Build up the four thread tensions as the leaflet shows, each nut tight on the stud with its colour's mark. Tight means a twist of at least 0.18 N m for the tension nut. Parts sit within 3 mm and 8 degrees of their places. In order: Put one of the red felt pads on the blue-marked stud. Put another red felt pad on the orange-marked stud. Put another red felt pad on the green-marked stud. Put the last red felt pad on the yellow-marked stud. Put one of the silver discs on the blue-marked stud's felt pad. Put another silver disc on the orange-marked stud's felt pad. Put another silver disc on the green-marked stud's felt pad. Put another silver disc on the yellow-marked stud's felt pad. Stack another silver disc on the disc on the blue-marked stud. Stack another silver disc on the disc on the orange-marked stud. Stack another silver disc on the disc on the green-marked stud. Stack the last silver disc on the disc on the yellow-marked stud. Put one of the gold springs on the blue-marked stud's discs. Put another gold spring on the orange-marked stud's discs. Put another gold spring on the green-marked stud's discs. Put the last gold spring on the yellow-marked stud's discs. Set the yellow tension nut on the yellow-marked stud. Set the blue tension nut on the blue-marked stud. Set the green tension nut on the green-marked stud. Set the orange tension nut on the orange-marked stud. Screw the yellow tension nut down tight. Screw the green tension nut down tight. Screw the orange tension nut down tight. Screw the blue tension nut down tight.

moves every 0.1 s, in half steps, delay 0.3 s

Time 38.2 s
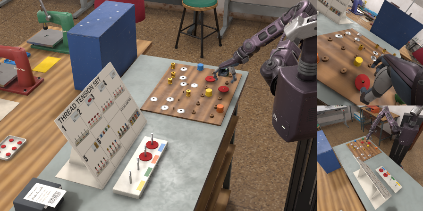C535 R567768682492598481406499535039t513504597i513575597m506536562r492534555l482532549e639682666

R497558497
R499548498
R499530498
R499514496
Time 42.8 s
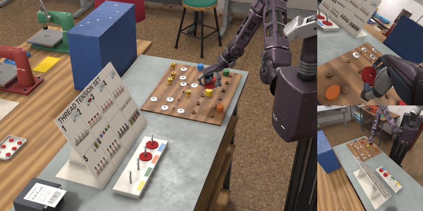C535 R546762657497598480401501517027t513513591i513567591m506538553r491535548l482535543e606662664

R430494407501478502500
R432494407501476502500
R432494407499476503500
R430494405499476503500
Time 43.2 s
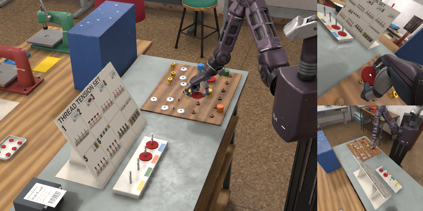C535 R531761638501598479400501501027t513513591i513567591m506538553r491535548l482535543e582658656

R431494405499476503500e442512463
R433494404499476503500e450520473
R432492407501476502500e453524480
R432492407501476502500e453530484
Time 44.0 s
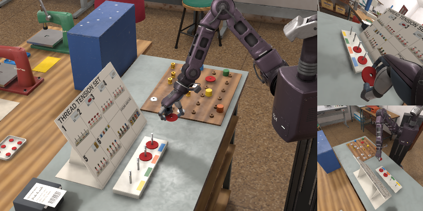C535 R503760596508598480406501465027t513513591i513567591m506538553r491535548l482535543e552664638

hold
hold
hold
R502498499
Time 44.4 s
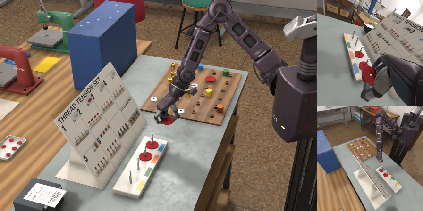C535 R501760594508598480407500463027t513513591i513567591m506538553r491535548l482535543e551665638

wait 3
R502498499
R502492506
R503486514500502500500
R503478523
R505470528500504500500
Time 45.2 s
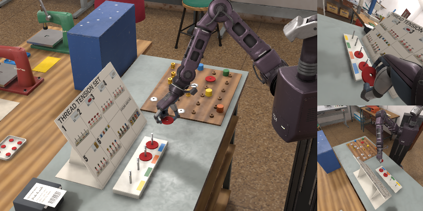C535 R501760594508598480407500463027t513513591i513567591m506538553r491535548l482535543e551665638

R507464538500506500500
R512458547500506500500
R517456553500508500500
R521456558502508499500
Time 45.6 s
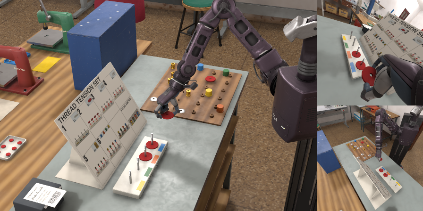C535 R501755599507598480406500465027t513513591i513567591m506538553r491535548l482535543e556663641

R529458562502510499500e571490543
R536462563502510499500e578500550
R542470567502512499500e583506551
R548480565502512499500e583514551
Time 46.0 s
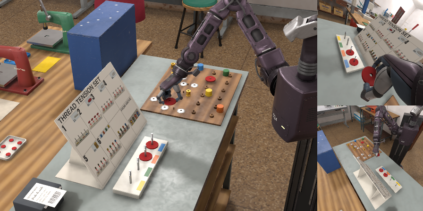C535 R504746611506598479404500470027t513513591i513567591m506538553r491535548l482535543e568659648

R552492559502512499500e584526553
R552504550502510499500e579542557
R545514538502508499500e570560560
R534518525502508499500e555578562
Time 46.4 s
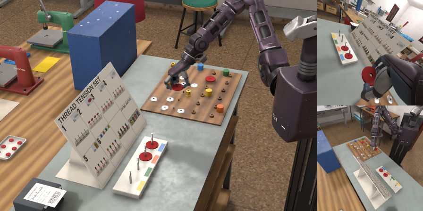C535 R513740625504598479402499478027t513513591i513567591m506538553r491535548l482535543e585660659

R523520514e540588557
R515520505501504497500e526590550
R509520501e514586540
R503518497502502499500e506580532
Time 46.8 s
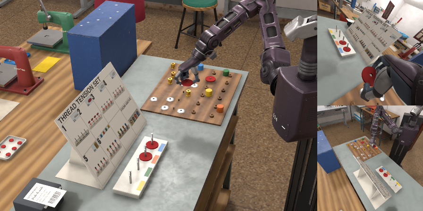C535 R523742634502598479401499485027t513513591i513567592m506538553r491535548l482535543e600672671

R500516494500502500500e499574524
R497514493500502500500e494568517
R493512492502504499500e488560513
R487508490e483554511
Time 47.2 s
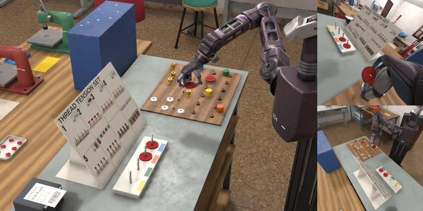C535 R525746635503598479401500487027t513513591i513567592m506538553r491535548l482535543e604690680

R485504489e479542506
R485502489500504500500e480532504
R485500491e479530502
R486496493501504502500e480524499
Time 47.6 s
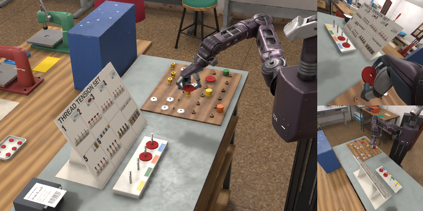C535 R523749634502598479401500489027t513513591i513567592m506538553r491535548l482535543e600705684

R486496493e483520500
R489496494502502499500e485512500
R491496495e487510501
R496498495500502500500e496506500
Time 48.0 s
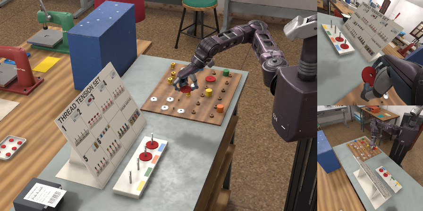C535 R520749633502598479400500492027t513513591i513567592m506538553r491535548l482535543e597709684

hold
hold
hold
R491484484
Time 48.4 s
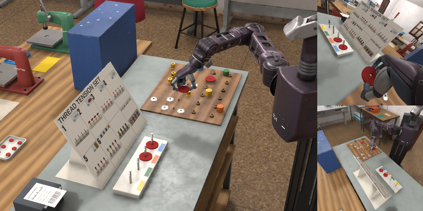C535 R518748632501598479400500493027t513513591i513567592m506538553r491535548l482535543e594712684

R482472466
R469476439
R456490418
R449504406
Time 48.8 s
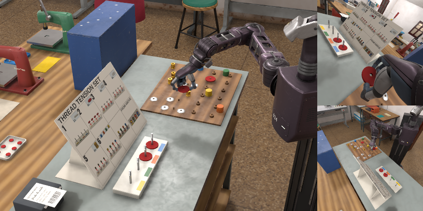C535 R517746630501598479400500494027t513513591i513567592m506538553r491535548l482535543e590712683

R450512404500498500500
R450516404
R450518404
R451518405e412510436
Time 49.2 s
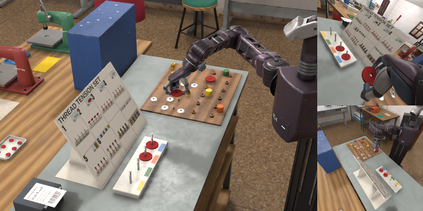C535 R509744616501598479400500494027t513513591i513567592m506538553r491535548l482535543e573713679

R453520405e419498431
R453518405e426492428
R451518405e433492424
R451518405
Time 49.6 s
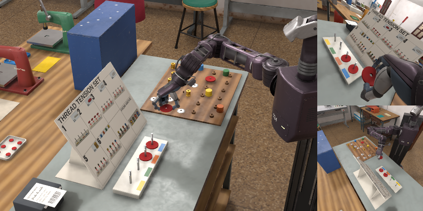C535 R499748595502598479400501493027t513513591i513567592m506538553r491535548l482535543e552716666

R452518407501498502500e445494417
R452520407
R453522411
R458528416
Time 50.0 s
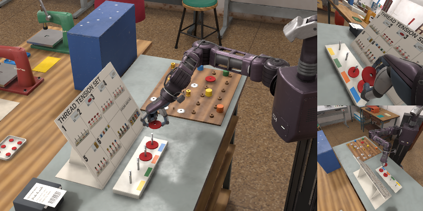C535 R488752575502598480400501493027t513513591i513567592m506538553r491535548l482535543e537715649

R463530429
R474530450
R485528469
R495518487
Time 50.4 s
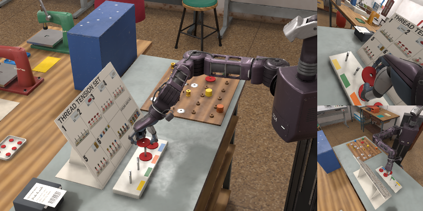C535 R478758556503598480400501492027t513513591i513567592m506538553r491535548l482535543e528716629

R499504496
R500500500498500501500
hold
R502498499
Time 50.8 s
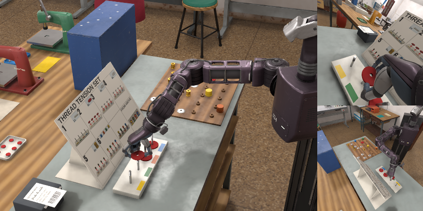C535 R474763548502598480400500492027t513513591i513567592m506538553r491535548l482535543e526720621

hold
hold
hold
R504498499
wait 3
R503504501
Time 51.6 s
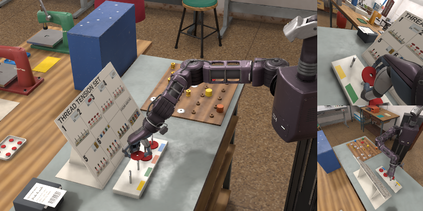C535 R474763548502598479400500492027t513513591i513567592m506538553r491535548l482535543e526720621

R503510501
R504512499
R503512497
R503508497
R502502499
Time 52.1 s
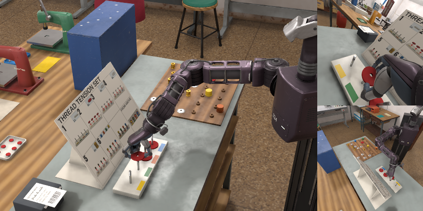C535 R474765549502598479400500492027t513513591i513567592m506538553r491535548l482535543e526721622

hold
hold
R502526499e499506498
R502552499
R502556499
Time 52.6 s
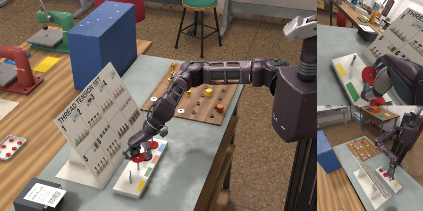C535 R474766549502598479400500492027t513513591i513567592m506538553r491535548l482535543e526722621

R502544499t500509498i501489497r500501499
R504522499t500503499i500496499r500501500
R504504499t500499500i500501500r500499500
R502494499t499497501i500503501r500499500
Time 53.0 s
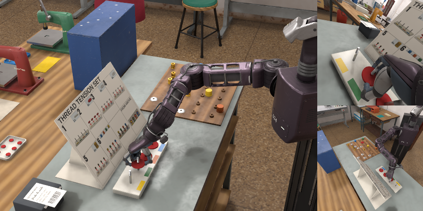C535 R474775549502598479400500492027t513513591i513567592m506538553r491535548l482535543e526725621

R502492499t498499500i500501500
R502492499t500497501i500502502
R502492499t500494506i500507508m500499502r500500501l500500501
Rt501492507i500505507m500500505r500499503l500500503
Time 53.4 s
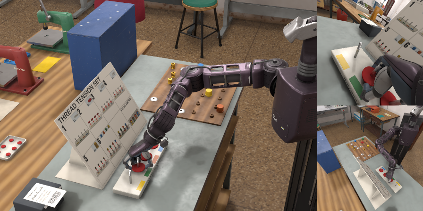C535 R474777549502598479400500492031t513511591i513570592m506538553r491535547l482535543e526727621

Rt500494505i500503504m500500505l500499503
Rm500500505r500499505l501498505
Rm500499504r500500504l501498503
Rm500499504r500500503
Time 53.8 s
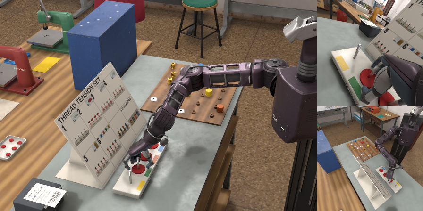C535 R474776549502598479400500492039t513505596i513576599m506537555r491535549l482535544e526726621

Rr500500502l500500501
R503484497r500500502l500500502
R503460497
R502432499
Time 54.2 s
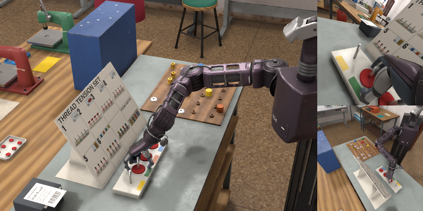C535 R474776549502598479400500492041t513503598i513577599m506537561r491534554l482533548e526726621

R502406499
R511406517t500502500i500498500
R528426549t500508500i500492500m500500499r500500499l500500499e512456556
R542456578500498500500t500502500i500498500m499500500r501500500e523472584
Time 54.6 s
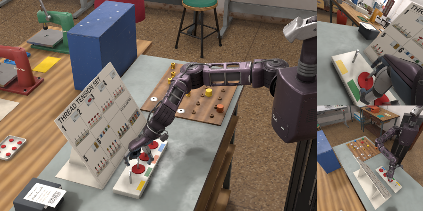C535 R474769548502598479400500492041t513503598i513576599m506537562r491534555l482533550e526723621

R550478592t501507500i501493500m500500499r500500498l500500499e537484597
R552494598502498499500t501511499i501488498m500500497r500500497l501500498
R552502598t501514499i501486498
R554506597501498497500t501509498i501492498m500500497r500500498l501500498
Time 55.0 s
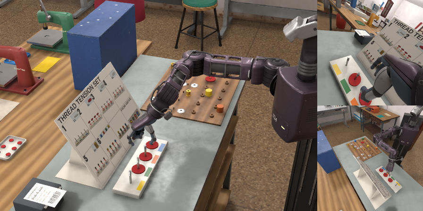C535 R478753558501598479400499491034t513507598i513571600m505537561r492534555l482533550e528714632

R554508597t499488499i499514500m500500503r500500503l500500502
R552508598499498498500t499488498i499510496r500501503l500500501
R553508599500496500500t499487499i499512499r500500502l500500502
R553508599r500500501
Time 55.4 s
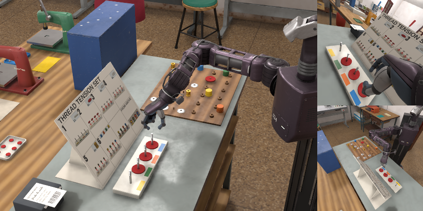C535 R489753579501598479400499490015t514520597i514559598m505537558r492534552l483533548e539714653

R552506598
R551506596501498497500
R552506598
R552506598500498500500
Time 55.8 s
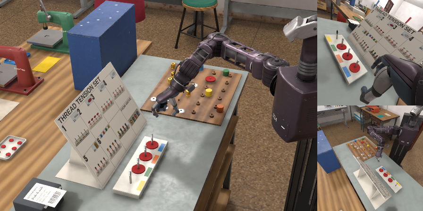C535 R500754600502598479401499488037t513505596i513573597m505537562r492534555l482533550e558715671

R552506598500498500500
R552506598e612496522
R550506596502498499500e608498511
R550506596e600500503
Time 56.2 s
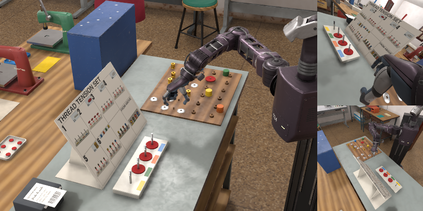C535 R511756621502598479401499487039t513504596i513574597m505537562r492534555l482533550e581714682

R550508596502498499500e591498496
R550506596500496500500e585502492
R550506596e573506488
R550506596e562510488
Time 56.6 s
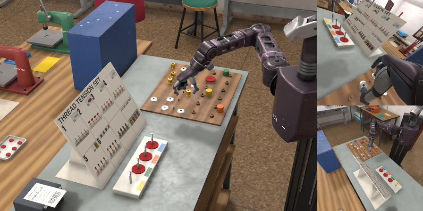C535 R522757643502598479401499486039t513504596i513574597m505537562r492534555l482533550e605713684

R550508596501498497500e547516488
R550506596
R550506596502498499500
R550508596
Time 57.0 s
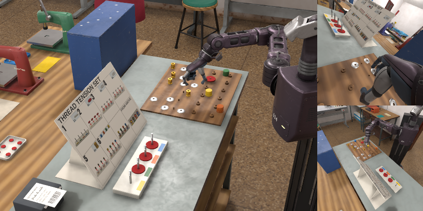C535 R534759666502598479401499484039t513504596i513574597m505537562r492534555l482533550e623715681

R550510596502498499500
R545514592
R542520582502498499500
R532526565e487502505
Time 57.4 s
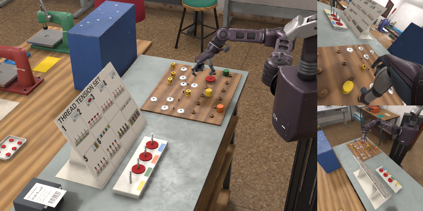C535 R545760688503598479401499483039t513504596i513574597m505537562r492534555l482533550e629718679

R522530543e487498505
R511524522
R502512506
hold
